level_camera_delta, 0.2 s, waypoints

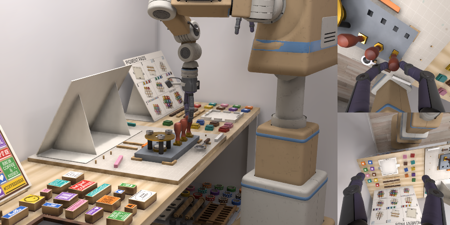R 318 139 2069, 0 100 0, -56 0 -83, 126, tips 0 -74 146, 0 74 147. L 76 429 1723, 0 100 0, -16 0 99, 21, tips 0 19 145, 0 -18 146. Base. Camera 540, 0 23 97, 100 -1 0

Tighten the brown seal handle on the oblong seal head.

R500500500 L500500499500562500485t500487495i500518493 B500500500
